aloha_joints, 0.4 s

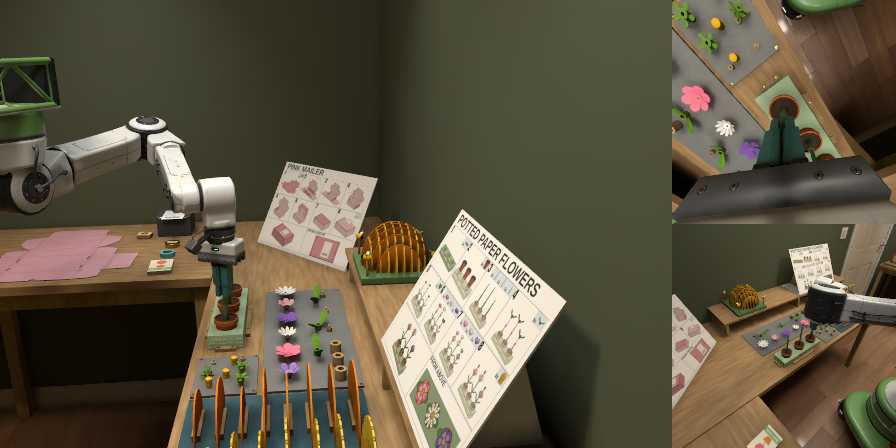R joints 3 98 103 135 93 75 42, 532 -346 907, 1 1 -100, -1 100 1, 7. Torso joints 374. Base. Camera -579 -1016 1445, 90 32 -29, 33 -94 -1
[0.059, 1.715, 1.802, 2.351, 1.629, 1.313, 0.729, 0.07, 0.374, 0.000, 0.000, 0.000]

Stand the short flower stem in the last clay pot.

[0.064, 1.694, 1.836, 2.346, 1.669, 1.304, 0.721, 0.07, 0.374, 0.000, 0.000, 0.000]
